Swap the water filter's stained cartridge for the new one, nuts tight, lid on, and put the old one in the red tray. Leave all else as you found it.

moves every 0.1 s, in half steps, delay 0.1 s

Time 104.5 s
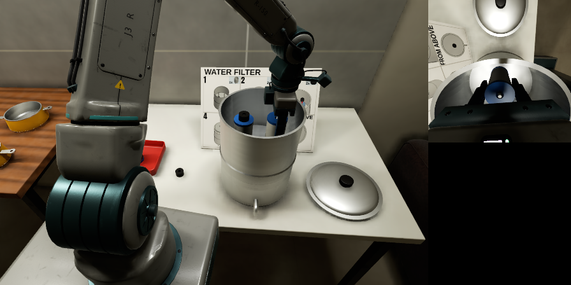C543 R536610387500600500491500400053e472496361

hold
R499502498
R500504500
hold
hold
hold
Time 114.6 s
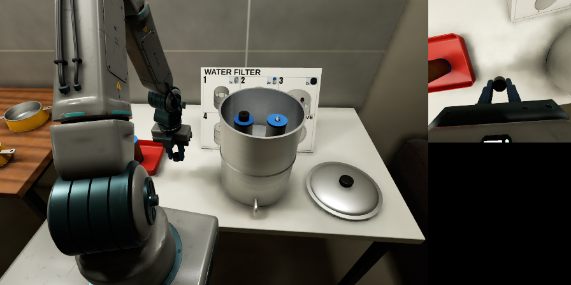C543 R460642396500600500598500478028e450501367

R500436500e472460452
R500438500
R500440500
R501440502
R501438502
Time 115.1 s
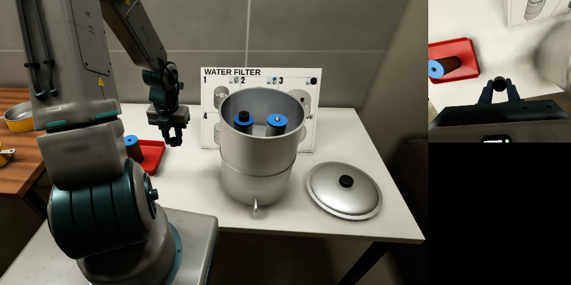C543 R461626396500600500598500478028e445491354

R500438500
R500436500
R500436500
R499436498500494500500
R499436498500486500500
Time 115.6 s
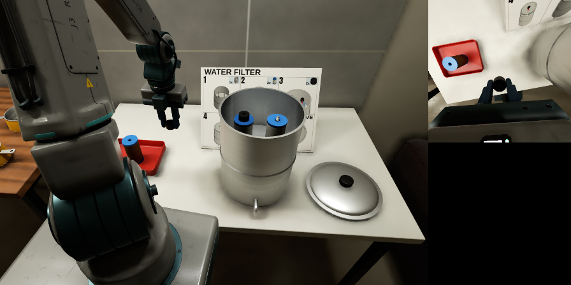C543 R460608396500600500598500480028e445483340

R499436498500474500500
R499436498499466498500
R500436500499462498500
R503438501500462500500
R511440498500462500500
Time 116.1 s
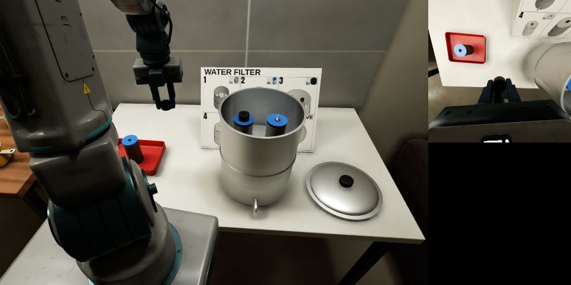C543 R460591396500600501600500510028e450478327

R521444498500462500500
R535458495500462500500
R552470494500462500500
R560484493499462498500
R562494491499462498500
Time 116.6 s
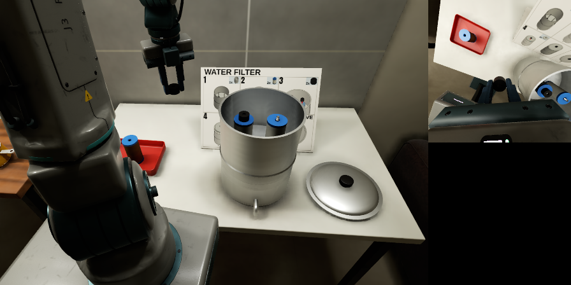C543 R471581395500600501590500544028e455476321

R562500491500462500500
R563502493500462500500
R563500493500462500500
R563500493499462498500
R563500493499462498500
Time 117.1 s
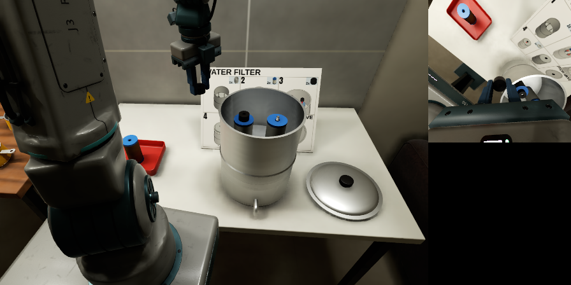C543 R488581393500600500569500573028e458476323

R563500493500462500500
R562500491500462500500
R561500490502462499500
R561500490502462499500e510504518
R561498490499462498500
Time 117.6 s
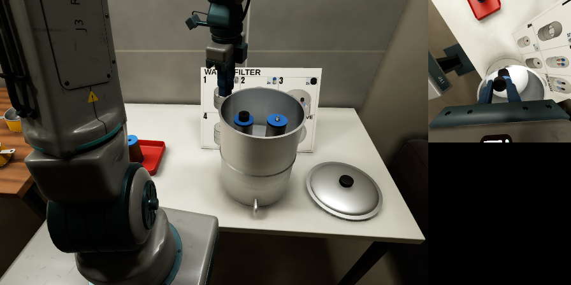C543 R504581390500600501539499592028e462477327

R562500491499462498500
R566500491500462500500
R566498491500462500500
R563498493500462500500
R562500494502462499500
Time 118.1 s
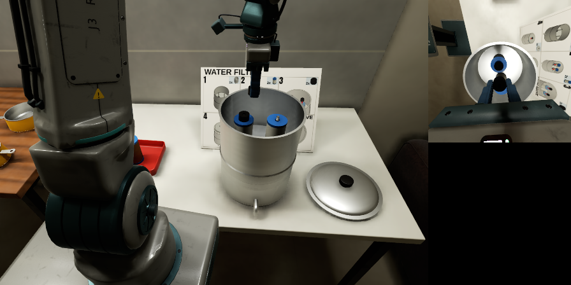C543 R521581388500600500505500600028e467480333

R560502493502462499500
R555514492499462498500
R546530493499464498500
R531540496500474500500
R516544499500484500500
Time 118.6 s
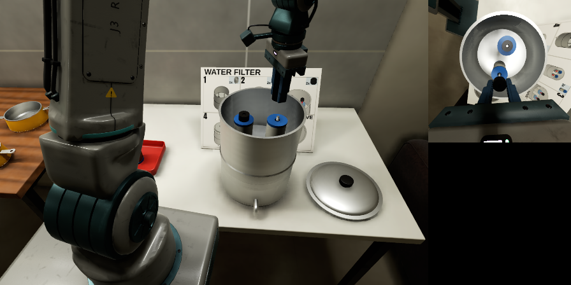C543 R534586386500600500473500596028e475483339

R506540498
R500534500502498499500
R499524498
R500516500
R498508501
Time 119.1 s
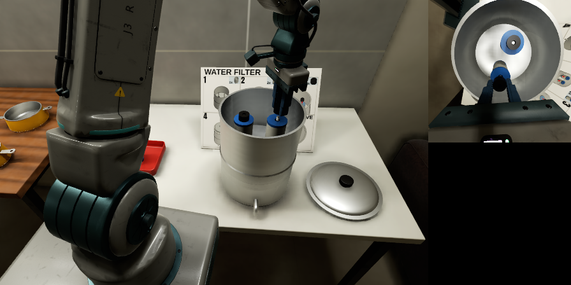C543 R535594386501600501470500595028e478485342

hold
hold
hold
R503504501
R504508502498500501500
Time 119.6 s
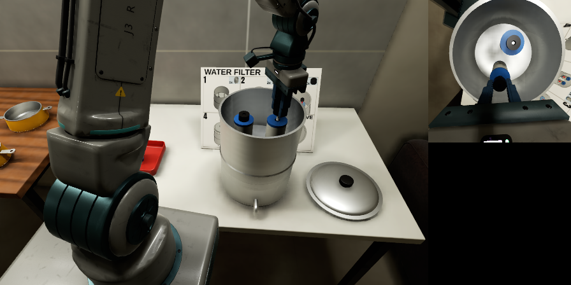C543 R535595386501600501470500595028e478486342

R502510503
R502508503
R501504502
hold
hold
R497502499
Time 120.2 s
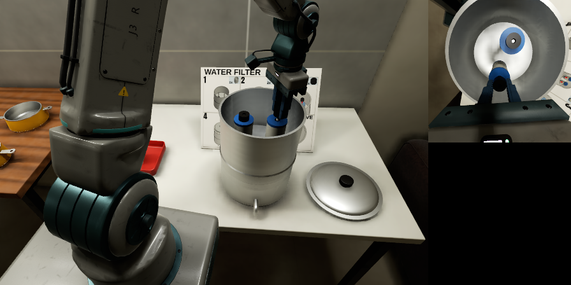C543 R536597387500600500470500595028e479487344

R496504498
hold
hold
hold
R500504500
R500508500e498506508
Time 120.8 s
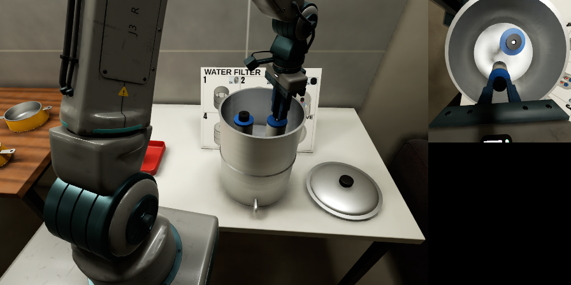C543 R535597387500600500470500595028e479487344

Re498504508
R500502500
hold
hold
R500502500
R500504500
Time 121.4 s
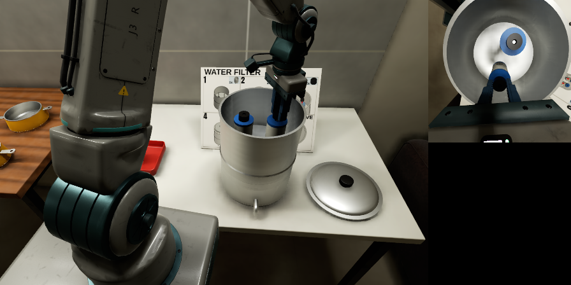C543 R535598387500600500470500595028e478487345

R500504500
hold
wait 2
R500502500
R500504500
hold
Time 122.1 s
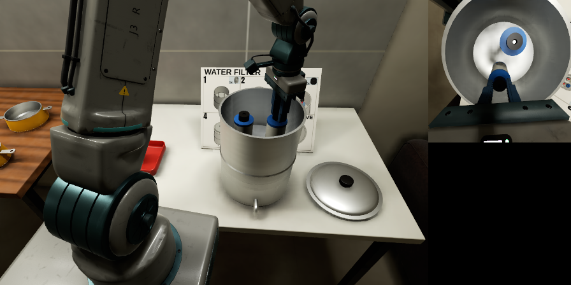C543 R535599387500600500470500595028e479487345

hold
hold
R498502501
R498504501
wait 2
R498504501500520500500
R500504500500544500500
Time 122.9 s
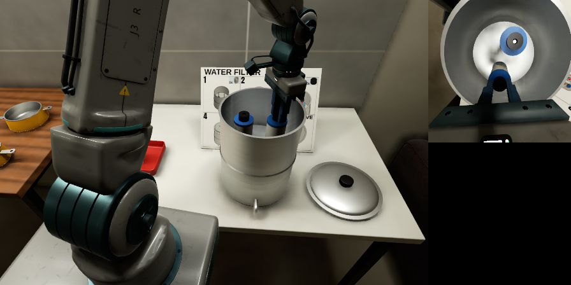C543 R535600387500600500475500597028e479488346

R500504500500572500500
R500504500500592500500e481510522
R500504500500600500500
R500504500500602500500
R498504501500604500500e478512527
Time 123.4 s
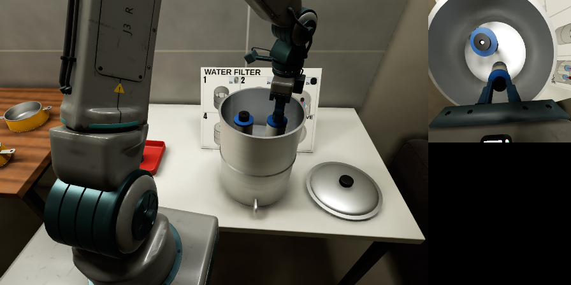C543 R535600387500600500552500586028e474489350

R499504503500604500500
R499504503500602500500
R499504503500602500500e474518530
R499504503500604500500
R501504502500604500500
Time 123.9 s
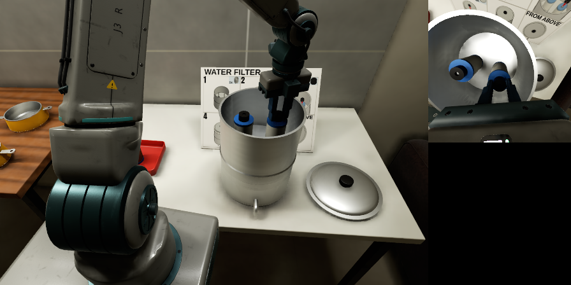C543 R535600387500600500600500508028e468493357

R501504502500604500500e475522534
R501504502500604500500
R501504502500602500500
R501504502500602500500e472532536
R501504502500604500500
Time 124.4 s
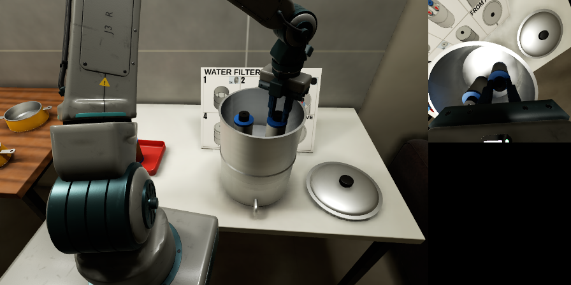C543 R535600387499600500566501424028e461499366

R501504502499604498500
R501504502500604500500
R501504502500602500500e479540536
R501504502500602500500
R503504501500604500500
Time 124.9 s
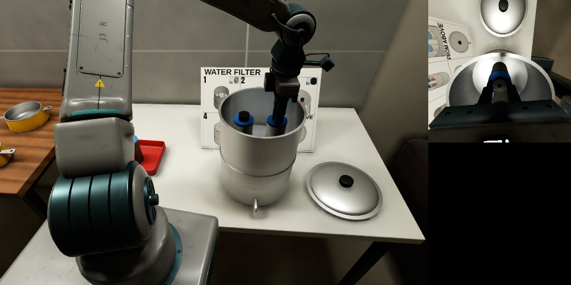C543 R535600387500600500478500403028e455508374

R503504501500604500500e482542534
R503504501500604500500
R501504502499604498500
R501504502497602499500e485544527
R500504500500602500500
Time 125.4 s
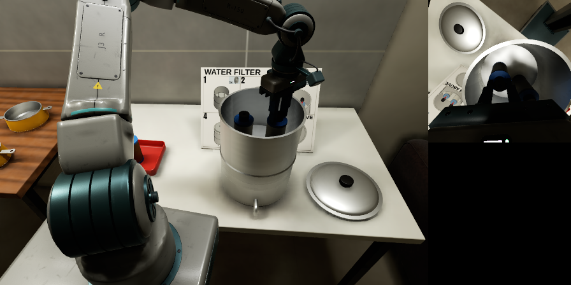C543 R535600387500600500408500461028e450518381

R500504500500604500500e490544524
R500504500500604500500
R500504500500602500500e493544522
R502504499500602500500
R502504499498600501500
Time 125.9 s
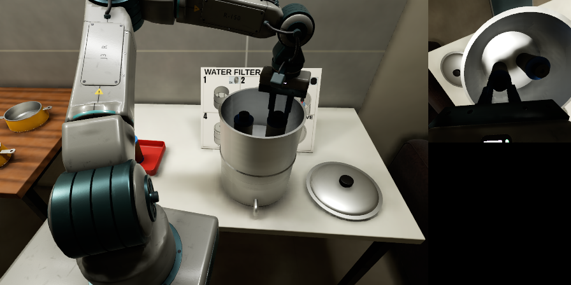C543 R535600387500600500414500551027e448528387

R500504500498584501500e499532516
R500504500500560500500
R500504500500532500500
R500504500500512500500
hold
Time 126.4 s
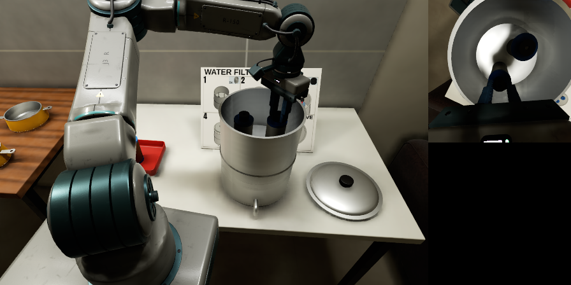C543 R535600387500600500446500584027e448533389

hold
R500502500500500500515
R500502500500500500513
hold
hold
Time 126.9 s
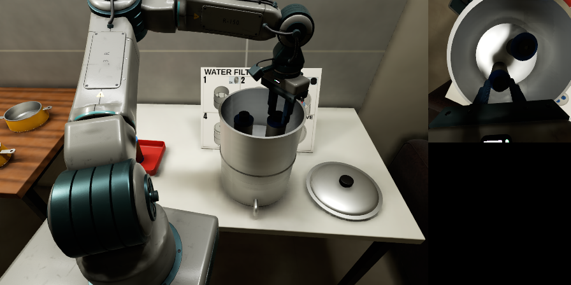C543 R535600387500600500446500584040e448533389

R500498500
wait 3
R500500500500478500500
R500500500500452500500e501488494
R500500500500424500500
R500500500500404500500e504468485
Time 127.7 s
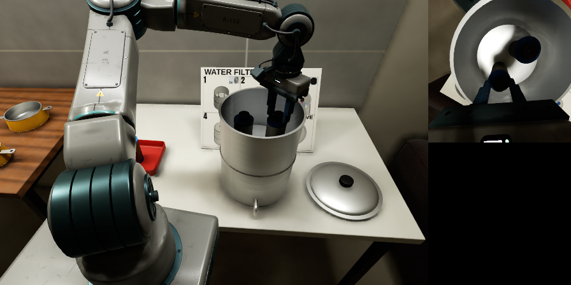C543 R535600387500600500428500569040e448530387

R500498500500394500500
R500500500500392500500e506462481
R500500500500392500500
R499500498500392500500e510462479
R501500497500392500500
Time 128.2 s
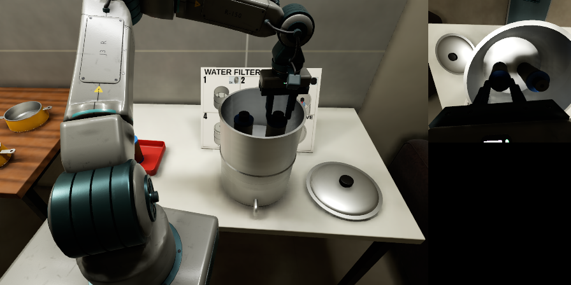C543 R535600387500600500402500478040e450519382

R502500499500392500500e515460475
R501500502500392500500
R501500502500392500500e517462471
R500498500500392500500
R499498498500392500500e520462469
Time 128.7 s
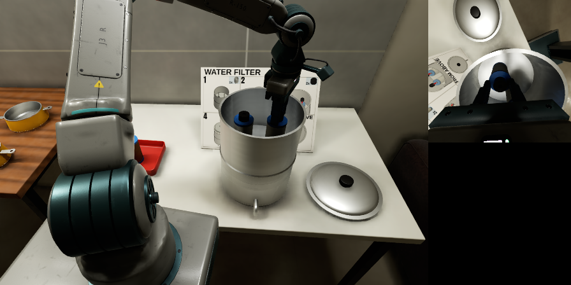C543 R536600387500600500466500406040e455509374

R499498498500392500500
R500500500500392500500e523466470
R501500502500392500500
R500500500500392500500
R500500500500392500500e526472467
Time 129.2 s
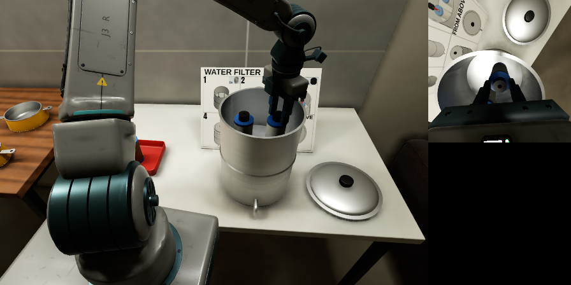C543 R535600387500600500561500421040e461499365

R499500498500392500500
R498500501500392500500
R500498500500392500500e526480470
R502498499500392500500
R500500500500392500500
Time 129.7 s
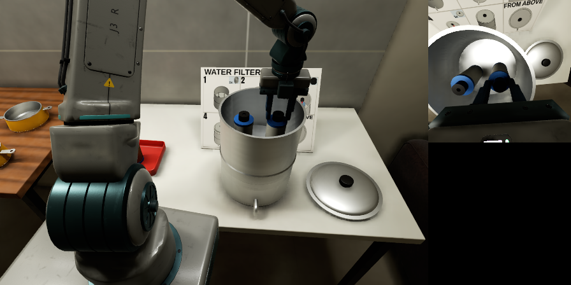C543 R535600387500600500600500509040e468493357

R500500500500392500500e525486473
R502500499500392500500
R500500500500392500500
R500500500500392500500e522490475
R500500500500392500500
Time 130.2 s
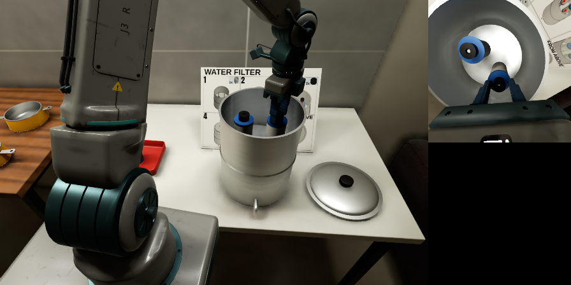C543 R535600387500600500546500589040e475489350

R498498501500396500500
R500498500500414500500
R502500499501438502500e510496490
R500500500501468502500
R500502500500490500500
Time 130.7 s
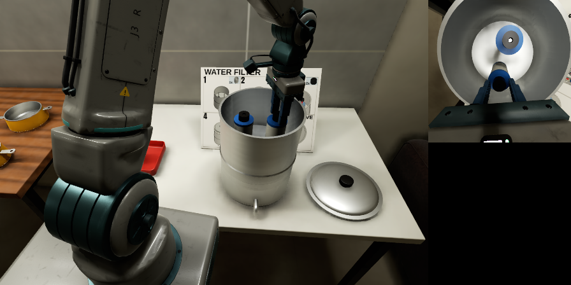C543 R535600387500600500471500596040e479488346

hold
R500500500500500500493
hold
R500500500500500500493
hold
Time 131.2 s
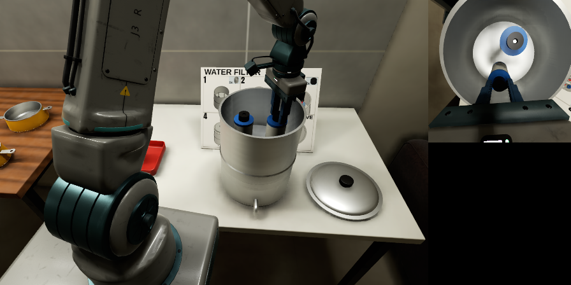C543 R535600387500600499469500595027e479488346

R498500501500500500493
hold
R498500501500500500493
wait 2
R498500501500522500500
R498500501500546500500
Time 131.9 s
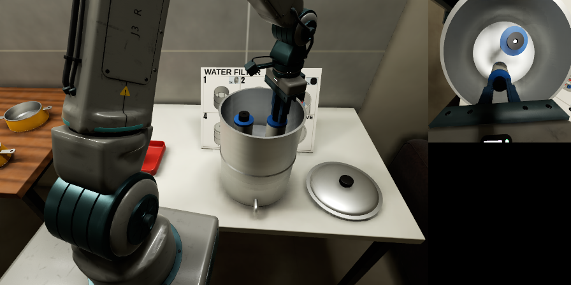C543 R535600387500600499471500596026e479488346

R498500501500572500500
R498500501500590500500
R498500501500600500500e477508523
R498500501500602500500
R498500501500602500500
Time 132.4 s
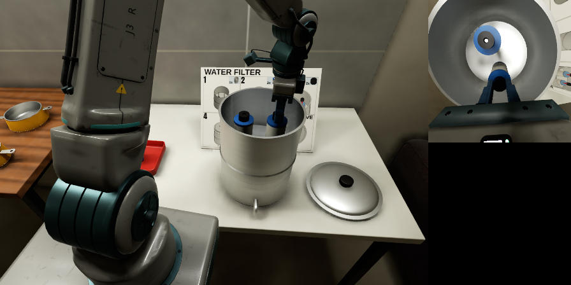C543 R535600387500600500544500590026e474490351

R499500503500602500500e475512527
R499500503500602500500
R499500503500602500500
R499500503500602500500e473518531
R499500503500602500500
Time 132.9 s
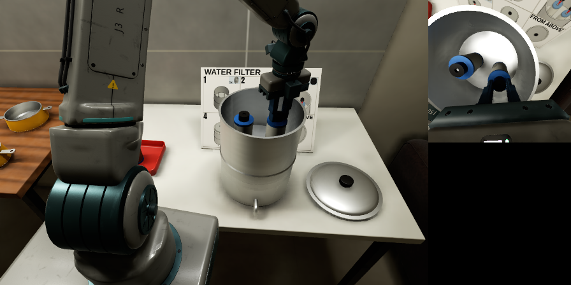C543 R535600387499600500598501517026e468493358

R501500504500602500500
R501500504500602500500e473526535
R501500504500602500500
R501500504500602500500
R502500503500602500500e476532536
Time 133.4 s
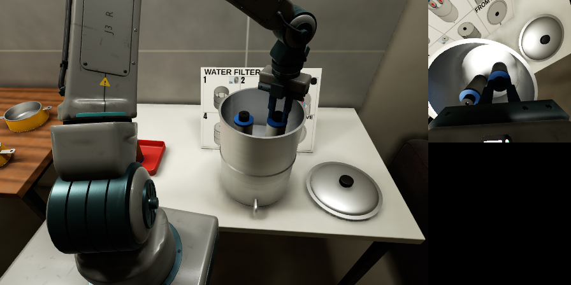C543 R535600387500600500572501431026e461499366

R502500503498602501500
R502500503498602501500
R502500503500602500500e477538533
R502500503499602498500
R501500502500602500500
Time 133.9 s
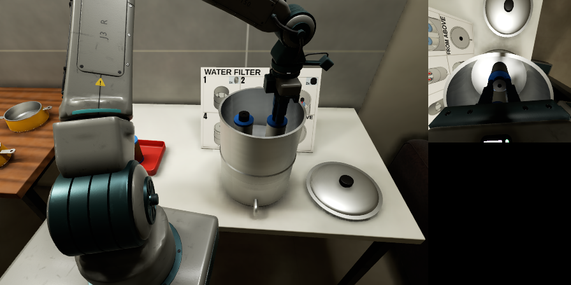C543 R535600387500600500486500401026e455509375

R501500502500602500500e483540531
R503500501499602498500
R503500501500602500500
R500500500500602500500e488542525
R500500500498602501500
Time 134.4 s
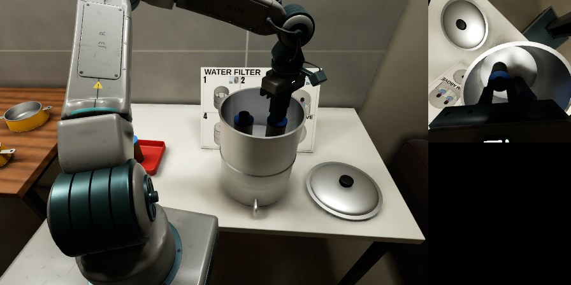C543 R535600387500600501412500453026e450519382

R500500500498602501500
R500500500498602501500e493542522
R499500498498602501500
R499500498500602500500
R499500498498598501500e495538518
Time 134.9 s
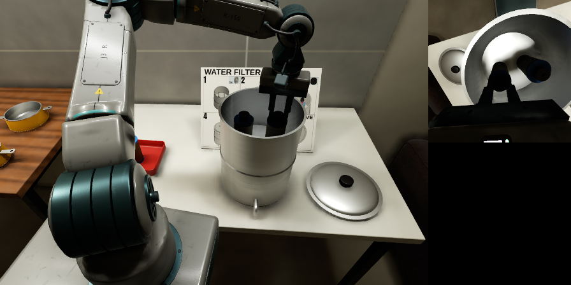C543 R535600387500600500410500544026e448528387

R499500498498580501500
R499500498500558500500
R499500498500532500500
hold
hold
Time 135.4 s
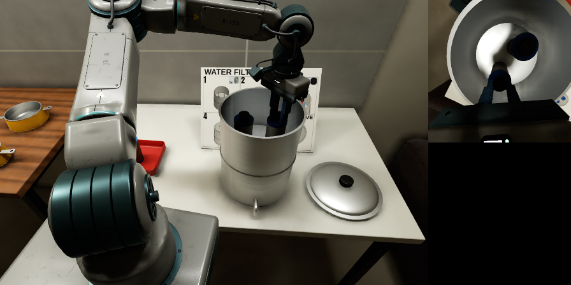C543 R535600387500600500446500584026e448533389

R500500500500498500515
R500500500500498500514
hold
hold
hold
hold
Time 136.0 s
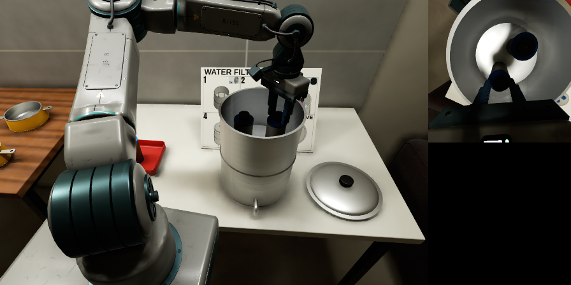C543 R535600387500600500446500584040e448533389

R499500498500478500500
R499500498500452500500e501488494
R500500500500424500500
R501500502500404500500e505470487
R500498500500394500500
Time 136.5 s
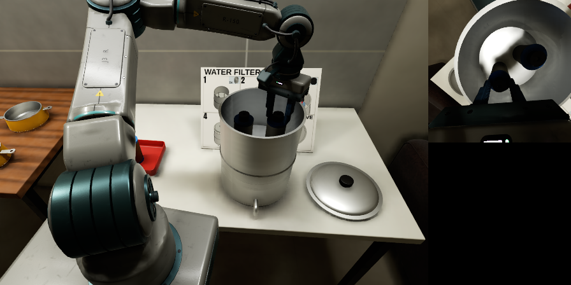C543 R535600387500600500411500546040e448529387

R499500498500392500500
R500500500500392500500e509462482
R500500500500392500500
R501500502500392500500e511462478
R502500499500392500500
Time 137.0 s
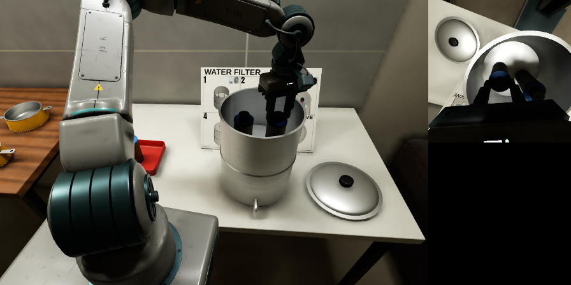C543 R535601387500600500413500450040e451518381

R502498499500392500500e516462474
R500498500500392500500
R500498500500392500500
R500498500500392500500e520462469
R500500500500392500500
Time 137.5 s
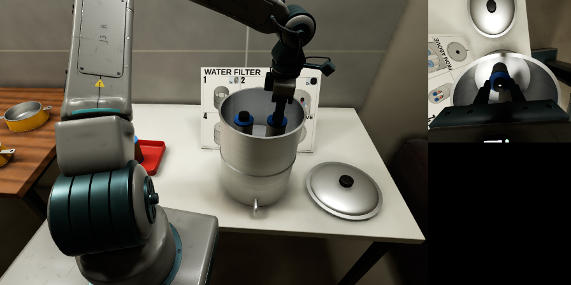C543 R536600387500600500495500400040e456507373

R499500498500392500500e520466469
R499500498500392500500
R500500500500392500500
R500500500500392500500e525472466
R500498500500392500500
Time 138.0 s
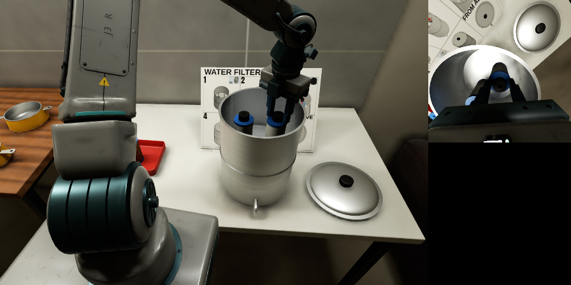C543 R535601387500600500582500442040e462498364

R498500501500392500500
R501500502500392500500e526478470
R502500499500392500500
R500500500500392500500
R499498498500392500500e522484473
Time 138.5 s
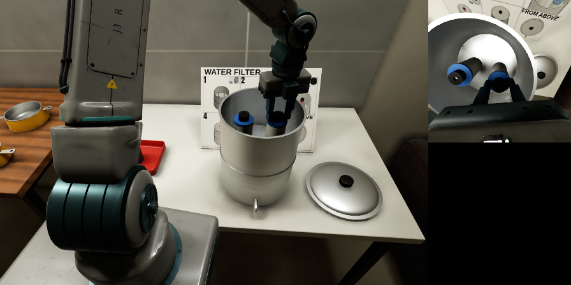C543 R535601387500600500592500538040e470492356

R500498500500392500500
R498500501500392500500
R500500500500392500500
R500500500501392502500e520490479
R501498502501396502500
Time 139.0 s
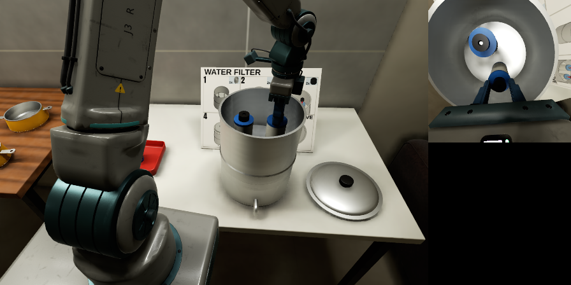C543 R535600387500600500517500598040e476489349

R500500500500414500500
R502500499500438500500
R500500500500468500500
hold
hold
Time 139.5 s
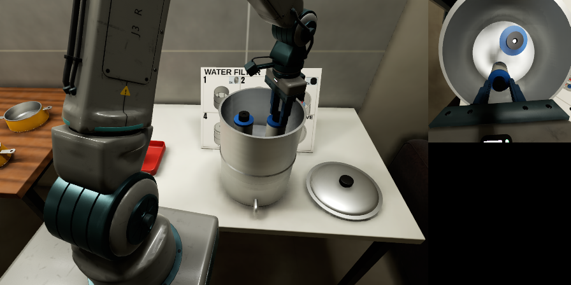C543 R535600387500600499470501595040e479488346

R499500498500500500493
hold
hold
R500500500500500500493
hold
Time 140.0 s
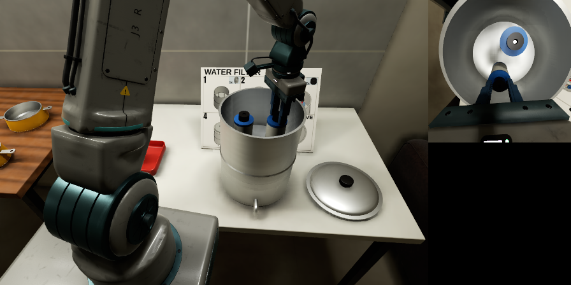C543 R535600387500600499470501595028e479488346

R501500502500500500493
hold
R501500502502500499493
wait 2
R501500502500520500500
R500500500500544500500
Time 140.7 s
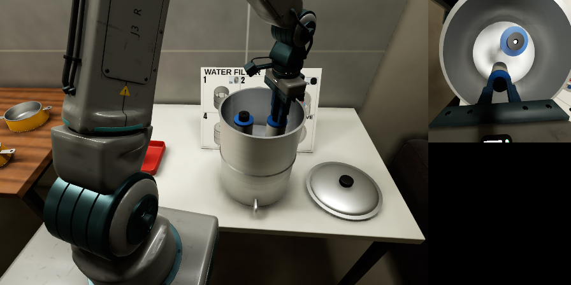C543 R535600387500600499475501597028e479488346

R501500502500570500500
R501500502500588500500
R500500500500596500500
R500500500500598500500
R500500500500598500500
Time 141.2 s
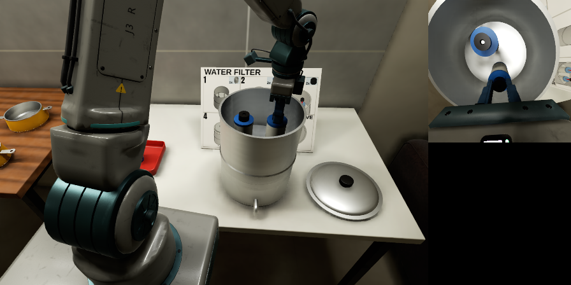C543 R535600387500600499550501587028e475489350

R500498500500598500500e475512524
R500498500500598500500
R500498500500596500500
R500498500500596500500e475514527
R498498501499598498500
